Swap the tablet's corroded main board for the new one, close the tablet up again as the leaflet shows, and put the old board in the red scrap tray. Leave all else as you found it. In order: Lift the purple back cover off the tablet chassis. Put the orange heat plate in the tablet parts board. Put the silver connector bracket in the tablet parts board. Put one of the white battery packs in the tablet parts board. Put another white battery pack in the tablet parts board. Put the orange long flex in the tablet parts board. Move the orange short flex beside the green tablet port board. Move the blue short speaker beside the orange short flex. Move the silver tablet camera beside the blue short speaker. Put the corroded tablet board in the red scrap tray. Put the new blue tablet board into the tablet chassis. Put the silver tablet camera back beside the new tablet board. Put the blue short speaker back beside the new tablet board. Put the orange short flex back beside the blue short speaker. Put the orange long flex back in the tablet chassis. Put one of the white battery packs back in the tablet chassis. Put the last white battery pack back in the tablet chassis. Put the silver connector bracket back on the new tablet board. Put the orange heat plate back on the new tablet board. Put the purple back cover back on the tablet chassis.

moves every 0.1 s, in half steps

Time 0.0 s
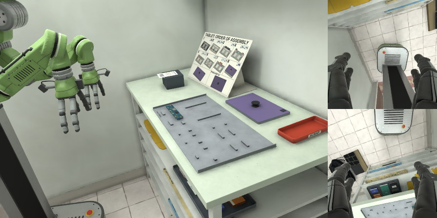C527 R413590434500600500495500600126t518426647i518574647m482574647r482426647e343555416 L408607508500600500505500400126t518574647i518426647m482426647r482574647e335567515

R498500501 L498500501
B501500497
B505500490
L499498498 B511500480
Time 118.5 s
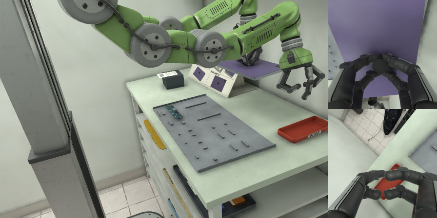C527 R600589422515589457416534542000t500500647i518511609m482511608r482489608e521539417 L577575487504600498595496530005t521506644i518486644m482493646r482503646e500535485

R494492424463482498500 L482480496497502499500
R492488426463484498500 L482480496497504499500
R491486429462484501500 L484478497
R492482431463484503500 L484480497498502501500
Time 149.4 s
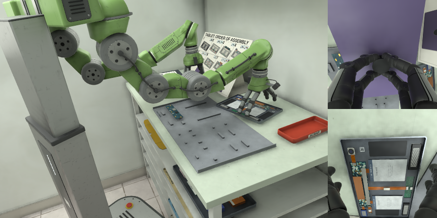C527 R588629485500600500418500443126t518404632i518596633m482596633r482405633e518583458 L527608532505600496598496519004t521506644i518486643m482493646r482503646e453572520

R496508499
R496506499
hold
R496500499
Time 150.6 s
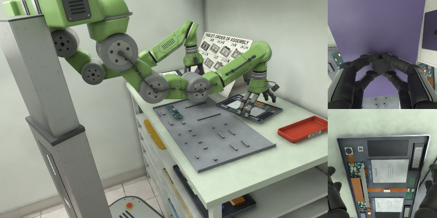C527 R588631485500600500418500443126t518404632i518596633m482596633r482405633e517584458 L527608532505600496598496519004t521506644i518486643m482493646r482503646e453572520

R496496499
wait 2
R497500499
R497502499
R497502499
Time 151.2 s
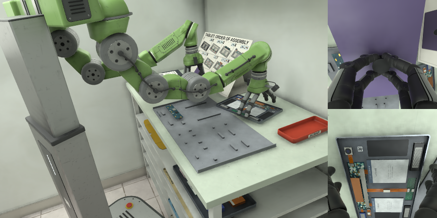C527 R588631485500600500418500443126t518404632i518596633m482596633r482405633e517584458 L527608532505600496598496519004t521506644i518486643m482493646r482503646e453572520

R497502499
R497502499
R497504499
R497504499
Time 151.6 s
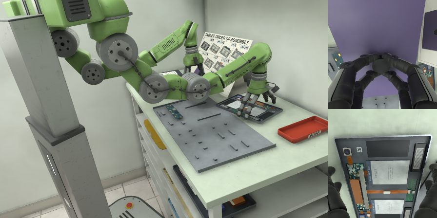C527 R588632485500600500418500443126t518404632i518596633m482596633r482405633e517585458 L527608532505600496598496519004t521506644i518486643m482493646r482503646e453572520

R497504499
R498504501
hold
R496502499
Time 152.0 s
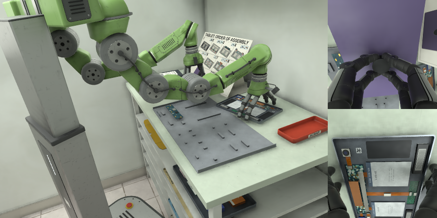C527 R588634485500600500418500443126t518404632i518596633m482596633r482405633e517585458 L527608532505600496598496519004t521506644i518486643m482493646r482503646e453572520

R496502499
R496504499
R496502499
R496502499
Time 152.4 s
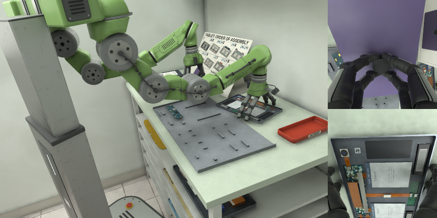C527 R588634485500600500418500443126t518404632i518596633m482596632r482405633e517585458 L527608532505600496598496519004t521506644i518486643m482493646r482503646e453572520

hold
R497496499
R496496499
Rm500499500
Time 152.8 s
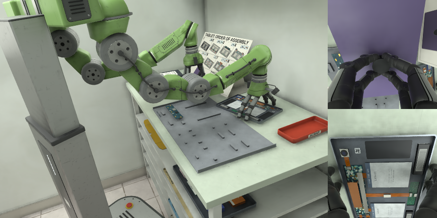C527 R588634485500600500418500443126t518404632i518596633m482596633r482405633e517585458 L527608532505600496598496519004t521506644i518486643m482493646r482503646e453572520

hold
hold
hold
R498496501t500503502i500498501m500497501r500503501
R499494503t500509507i500492506m500494504r500505504
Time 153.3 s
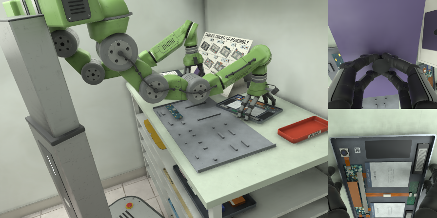C527 R588634485500600500418500443126t518406633i518595633m482593634r482407634e517585458 L527608532505600496598496519004t521506644i518486643m482493646r482503646e453572520

Rt500511508i500489507r500506504
Rt500504504i500496503m500495504r500505504
Rt500504503i500504497m500500499r500506504
Rt500505502i500488506m500491505r500509505
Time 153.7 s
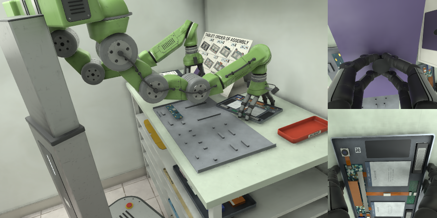C527 R588634485500600500418500443126t518412638i518592636m482591636r482412638e517585458 L527608532505600496598496519004t521506644i518486643m482493646r482503646e453572520

Rt500519507i500467512m500471511r500529510
Rt500531509i500447513m500450513r500549511
Rt500535510i500442512m500444512r500555510
hold
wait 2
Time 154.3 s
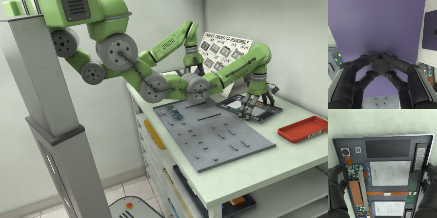C527 R588633485501600500418501443126t518415639i518587638m482587637r482415639e517585458 L527608532505600496598496519004t521506644i518486643m482493646r482503646e453572520

Ri500444511m500446511
R497502499t500530509i500450512m500452512r500547510
Rt500526508i500456512m500458512r500541510
Rt500522508i500462512m500464512r500535510
Rt500517506i500469511m500471510r500528509
Rt500515506i500472511m500474510r500525509
R497502499500502500500t500514506i500475511m500476510r500523509
R497500497500504500500t500519507i500468511m500470511r500530510
R498500494500506500500t500527509i500457512m500459512r500541511
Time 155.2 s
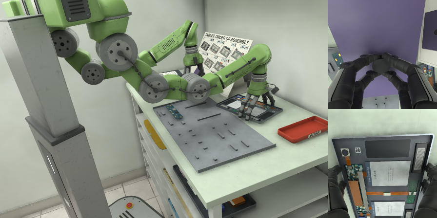C527 R588633485500600500417500444126t518414639i518587638m482588637r482414639e517585458 L527608532505600496598496519004t521506644i518486643m482493646r482503646e453572520

R498500490500508500500t500533510i500448512m500450512r500550511
R498500488499510498500t500535510i500445511m500446511r500554510
R498502488499512498500i500445511m500446511
R500502487500512500500
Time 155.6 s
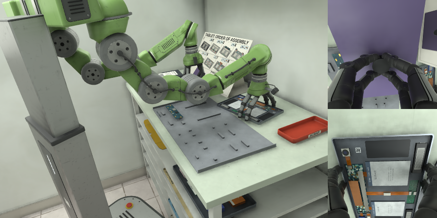C527 R588633483501600500414501449126t518415639i518587638m482587637r482415639e517586457 L527608532505600496598496519004t521506644i518486643m482493646r482503646e453572520

R500502487500512500500t501532509i500449511m500449511r500550510
R500502487500512500500t501528509i500455512m500455512r500544511
R498504488500512500500t501524508i500461512m500461512r500538511
R500504487500512500500t501520507i500467511m500467511r500532510
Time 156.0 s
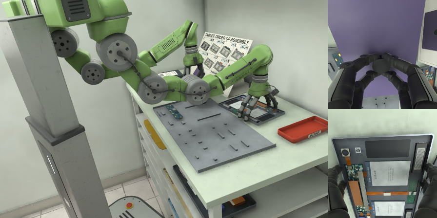C527 R588633482501600500411501455126t518414639i518587638m482587637r482414639e517586456 L527608532505600496598496519004t521506644i518486643m482493646r482503646e453572520

R500502487500512500500t500517506i500472510m500472510r500527509
R500502487500512500500t500515506i500476510m500476510r500524509
R500502487500512500500t500516507i500474510m500475510r500526509
R500502487498512501500t501522508i500467511m500468511r500533510
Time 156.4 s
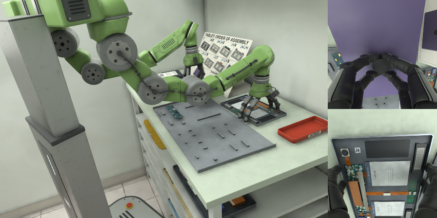C527 R588633480501600500408501461126t518414638i518587638m482587637r482414638e517587455 L527608532505600496598496519004t521506644i518486643m482493646r482503646e453572520

R497502486498514501500t501532510i500452512m500452512r500549511
R498502488500512500500t501536510i500448511m500448511r500554510
R498502490500510500500t500536510i500446511m500447511r500555510
R498502490498508501500t500536510m500446511
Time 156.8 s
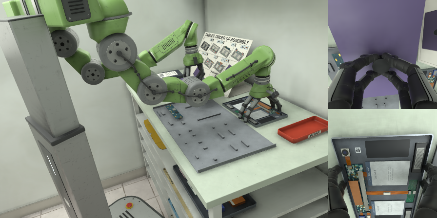C527 R589634478501600500406501467126t518415639i518587638m482587638r482415639e517587454 L527608532505600496598496519004t521506644i518486643m482493646r482503646e453572520

hold
R498502494501506502500t500532509i500453511m500453511r500548510
Rt501527509i500460512m500460512r500541511
Rt501522508i500468511m500467511r500534511
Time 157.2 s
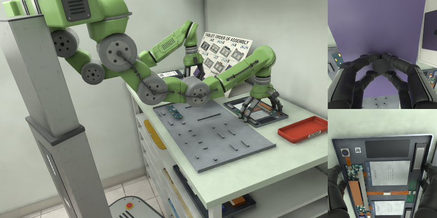C527 R589634477501600500405501469126t518414639i518587638m482587638r482414639e517587454 L527608532505600496598496519004t521506644i518486643m482493646r482503646e453572520

Rt501518507i500473510m500473510r500528510
Rt500516506i500478509m500477509r500524509
Rt500514506i500481508m500480508r500521508
Rt500518507i500476509m500476509r500527509
Rt501526509i500464511m500464511r500539511
Rt501536511i500450512m500450512r500553511
R497498499500500500500t500537510i500448511m500447511r500555510
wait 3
Rt500531509i500456511m500455511r500546510 L496500495
